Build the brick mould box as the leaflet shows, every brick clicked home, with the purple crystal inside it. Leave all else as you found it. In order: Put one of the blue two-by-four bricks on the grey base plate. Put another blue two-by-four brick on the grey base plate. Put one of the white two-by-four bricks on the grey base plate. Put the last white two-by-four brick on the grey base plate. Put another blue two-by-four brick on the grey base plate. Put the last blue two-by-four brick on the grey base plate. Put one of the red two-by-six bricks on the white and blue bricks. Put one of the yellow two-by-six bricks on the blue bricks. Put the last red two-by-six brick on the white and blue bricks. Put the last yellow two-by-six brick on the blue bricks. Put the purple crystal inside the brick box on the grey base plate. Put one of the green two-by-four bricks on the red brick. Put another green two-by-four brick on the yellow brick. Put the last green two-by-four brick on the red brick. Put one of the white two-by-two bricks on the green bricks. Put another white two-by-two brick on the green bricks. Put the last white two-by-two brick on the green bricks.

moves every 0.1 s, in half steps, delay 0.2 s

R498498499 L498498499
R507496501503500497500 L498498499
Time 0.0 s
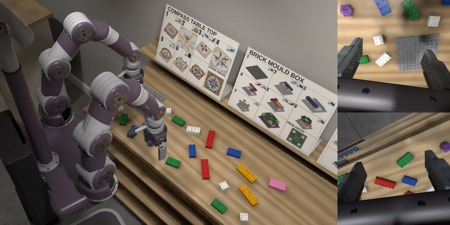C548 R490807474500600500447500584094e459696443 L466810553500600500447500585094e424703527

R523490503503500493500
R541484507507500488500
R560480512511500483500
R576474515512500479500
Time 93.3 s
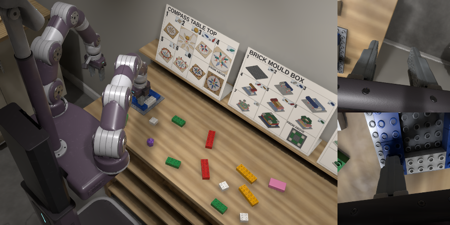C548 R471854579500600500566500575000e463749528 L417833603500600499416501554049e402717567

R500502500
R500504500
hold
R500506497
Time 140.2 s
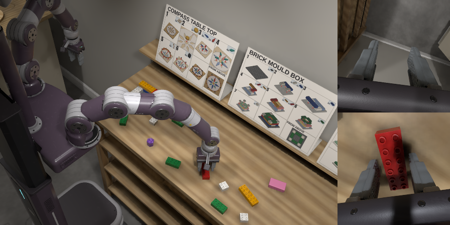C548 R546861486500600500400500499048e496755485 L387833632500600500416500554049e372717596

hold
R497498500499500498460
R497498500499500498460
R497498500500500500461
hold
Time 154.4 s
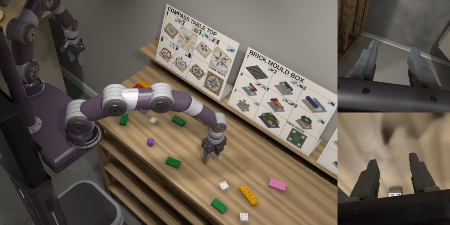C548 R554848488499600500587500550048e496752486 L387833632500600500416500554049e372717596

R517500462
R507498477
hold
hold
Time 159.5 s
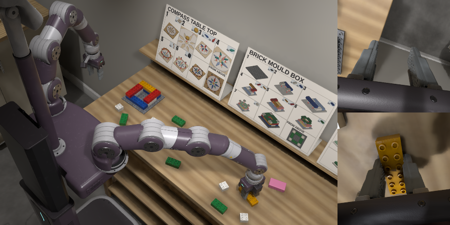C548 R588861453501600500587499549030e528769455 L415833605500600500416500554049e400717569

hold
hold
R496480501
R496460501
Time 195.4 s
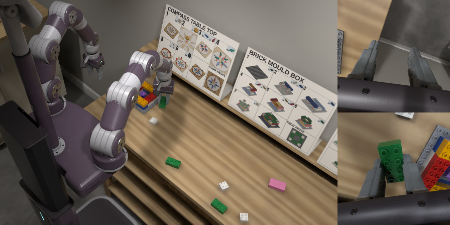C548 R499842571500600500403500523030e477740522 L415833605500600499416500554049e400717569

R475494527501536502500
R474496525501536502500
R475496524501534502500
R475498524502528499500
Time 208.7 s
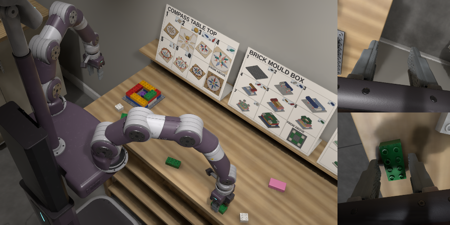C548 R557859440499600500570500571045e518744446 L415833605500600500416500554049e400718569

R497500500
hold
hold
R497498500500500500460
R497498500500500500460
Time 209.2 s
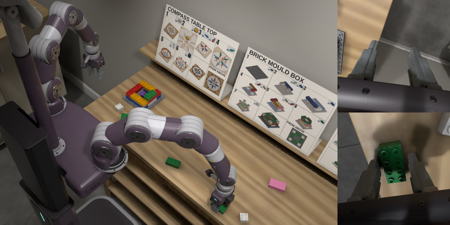C548 R557860440499600500569501572045e519745446 L415833605500600500416500554049e400718569

R498498501502500499460
R498498501502500499490
R497498500500500500490
R497498500500500500490
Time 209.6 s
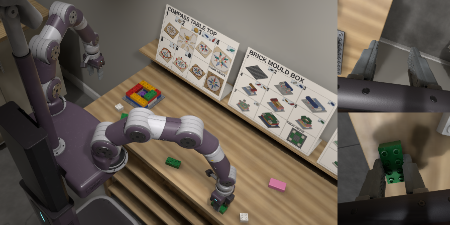C548 R557860440500600500569500572030e519745445 L415833605500600500416500554049e400718569

hold
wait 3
R497482500
R497464500
R497442500
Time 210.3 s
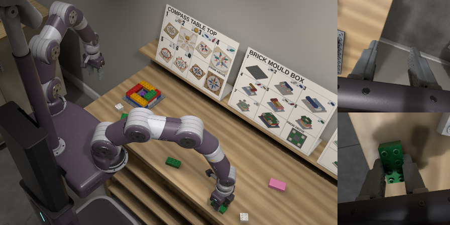C548 R557860440499600500569500572030e519745445 L415833605500600500416500554049e400718569

R494428502
R481430522
R469442546
R458464570
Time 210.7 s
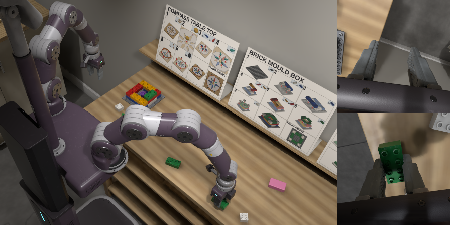C548 R556847440500600500570499572030e513733447 L415833604500600500416500554049e400718569

R452484582
R448496584
R448498584500498500500
R446496584
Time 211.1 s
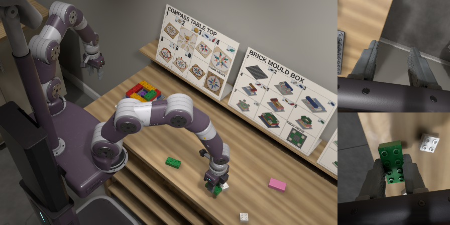C548 R549841453500600500570500572030e509726454 L415833605500600500416500554049e400718569

R446496584
R447496586
R448496587
R445496587
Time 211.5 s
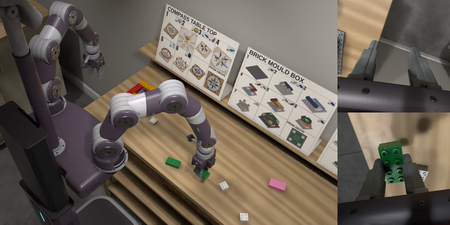C548 R538841471500600499569501572030e504722466 L415833605500600500416500554049e400718569

R447496586
R448496587
R448496587
R447496586501498502500
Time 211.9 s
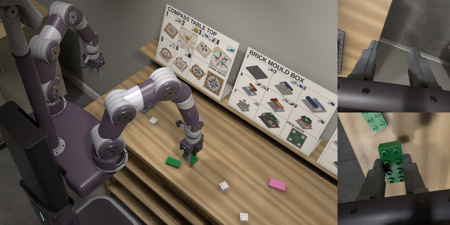C548 R527840489501600499569500572030e498720477 L415833605500600500416500554049e400718569

R446496584
R446498584
R446500584
R447500586
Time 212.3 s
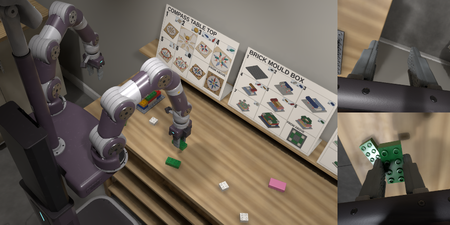C548 R515839507500600498568501573030e490720489 L415833605500600500416500554049e400718569

R447498586
R446498584
R444496585503498500500
R446494584
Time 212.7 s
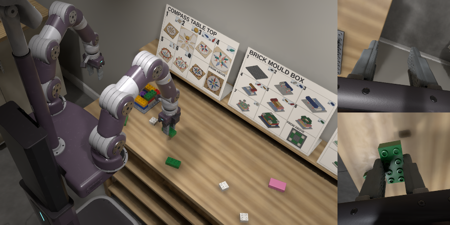C548 R504839525500600498568501573030e483721499 L415833605500600500416500554049e400718569

R447494583
R448496584
R447500586
R447502586
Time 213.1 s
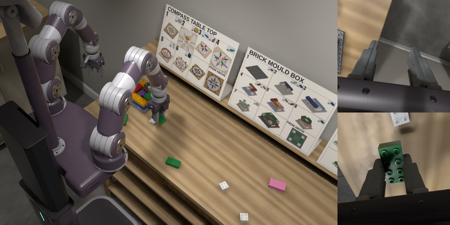C548 R493838543501600499568500574030e475724508 L415833605500600500416500554049e400718569

R447502583501498502500
R449500581
R452498582
R452498582
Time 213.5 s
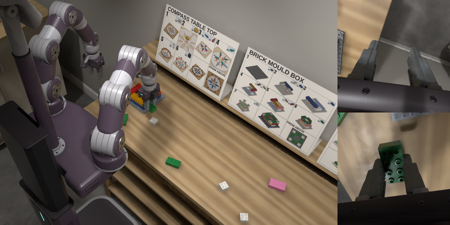C548 R481839561500600498567501574030e468729517 L415833605500600500416500554049e400718569

R452498582
R456502574
R464506558
R477516533
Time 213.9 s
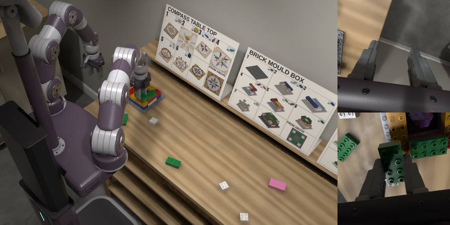C548 R471838578500600498567501574030e461738525 L415833605500600500416500554049e400717569

R490524513
R498518501
hold
hold
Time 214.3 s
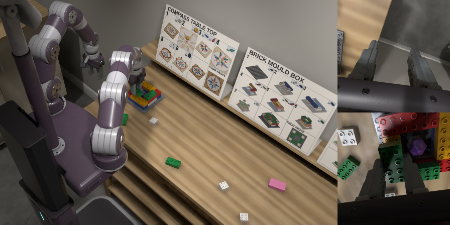C548 R465842587500600499567501574030e458746530 L415833605500600499416500554049e400717569

hold
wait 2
R501498494
hold
hold
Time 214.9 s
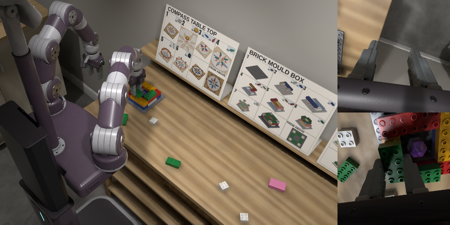C548 R466843587500600499567501574030e458747530 L415833605500600499416500554049e400717569

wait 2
R500500497
R500502497
R499502498501498502500
R499504498
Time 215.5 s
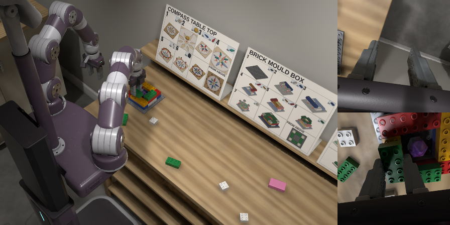C548 R466843587500600499567501574030e458747530 L415833605500600499416500554049e400717569

R500508497
R500510497
R500510497
R502508499
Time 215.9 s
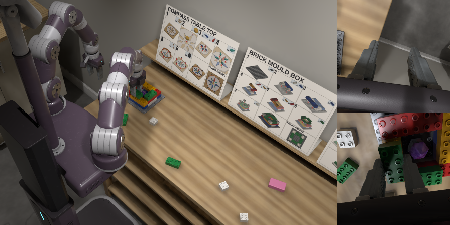C548 R466845587499600499566501575030e459748530 L415833605500600499416500554049e400717569

R502506499
hold
hold
hold
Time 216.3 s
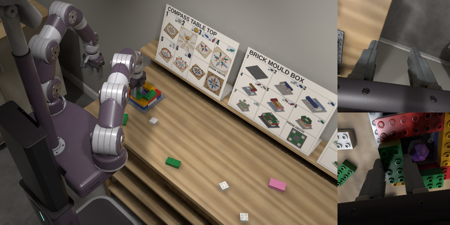C548 R466847587499600499566501575030e459749531 L415833605500600499416500554049e400717569

R498500497
R498502497500502500500
hold
R500500497
R500500497
R500502497
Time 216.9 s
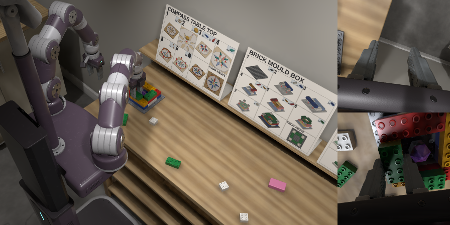C548 R465847587499600499567501574030e459750531 L415833605500600499416500554049e400717569

R500502497
R499504496
hold
hold
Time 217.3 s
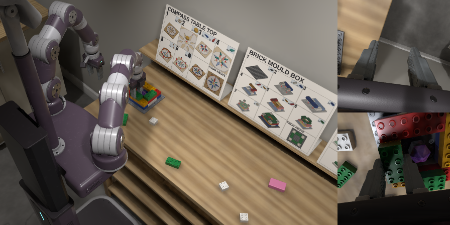C548 R466848587499600500567501574030e459750531 L415833605500600499416500554049e400717569

R500502497
hold
R502502496
hold
R502504496
R502506496
hold
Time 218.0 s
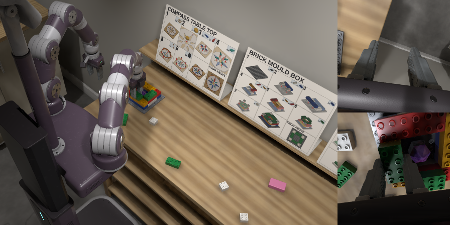C548 R466848587499600499567501574030e459750531 L415833605500600499416500554049e400718569

hold
R502508496
R502514496
R502518496
R502520496
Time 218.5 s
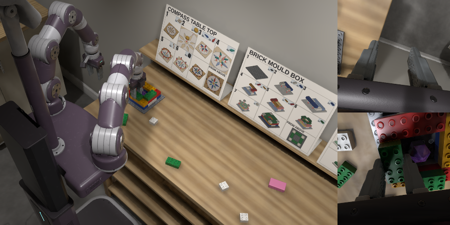C548 R466848587499600500567501574030e459751531 L415833605500600499416500554049e400718569

R502522496
hold
R502522496
hold
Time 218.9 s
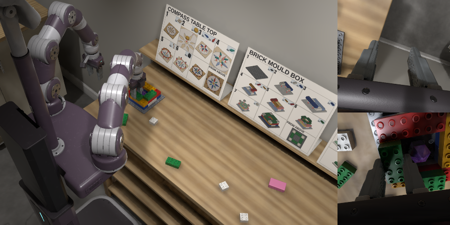C548 R466848587499600500567501574030e459751531 L414833604500600500416500554049e400718569

R501520494
R501522494
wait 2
R502500499
R502502496
hold
